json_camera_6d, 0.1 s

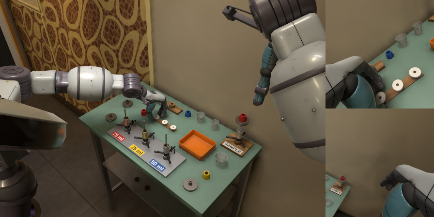R 269 -53 669, 2 77 63, 75 -43 50, 119, tips 21 -13 152, 30 130 154, 6 130 155. L -30 35 1389, 1 77 63, -75 43 -51, 37, tips 21 -30 153, 34 -87 154, 9 -87 154. Base. Camera 934, -2 -77 -63
{"right": {"position": [0.269, -0.053, 0.669], "rotation": [-0.657, -0.467, 0.592, 0.754, -0.428, 0.498], "gripper": 0.119, "thumb": [0.021, -0.013, 0.152], "index": [0.030, 0.130, 0.154], "middle": [0.006, 0.130, 0.155]}, "left": {"position": [-0.030, 0.035, 1.389], "rotation": [0.667, 0.464, -0.583, -0.745, 0.431, -0.509], "gripper": 0.037, "thumb": [0.021, -0.030, 0.153], "index": [0.034, -0.087, 0.154], "middle": [0.009, -0.087, 0.154]}, "base": [0.000, 0.000, 0.000]}

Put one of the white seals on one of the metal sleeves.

{"right": {"position": [0.269, -0.053, 0.669], "rotation": [-0.657, -0.468, 0.592, 0.754, -0.428, 0.498], "gripper": 0.119, "thumb": [0.021, -0.013, 0.152], "index": [0.030, 0.130, 0.154], "middle": [0.006, 0.130, 0.155]}, "left": {"position": [-0.030, 0.037, 1.391], "rotation": [0.667, 0.465, -0.583, -0.745, 0.432, -0.508], "gripper": 0.037, "thumb": [0.021, -0.029, 0.153], "index": [0.034, -0.086, 0.154], "middle": [0.009, -0.087, 0.154]}, "base": [0.000, 0.000, 0.000]}
